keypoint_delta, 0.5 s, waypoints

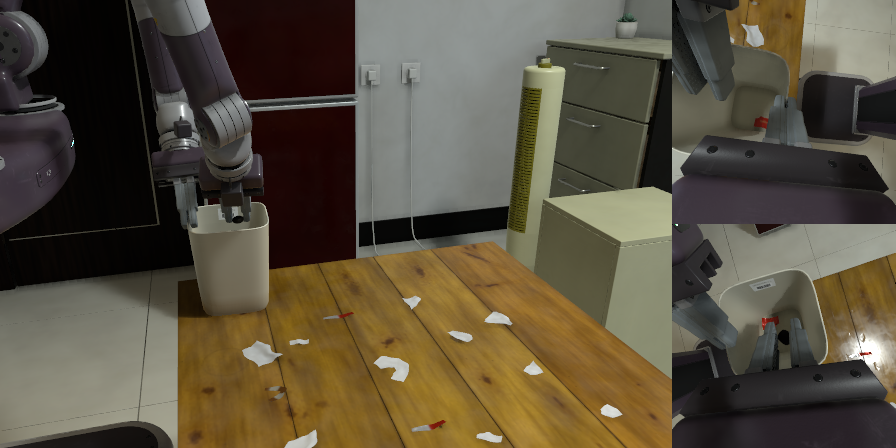R -173 339 904, -7 82 56, 99 0 12, 19. L -258 354 906, 16 82 -56, -98 6 -19, 3. Camera 1092, -1 37 93, 100 2 0

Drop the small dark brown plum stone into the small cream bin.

R491525508518499503481499499 L500501500504499501495500499
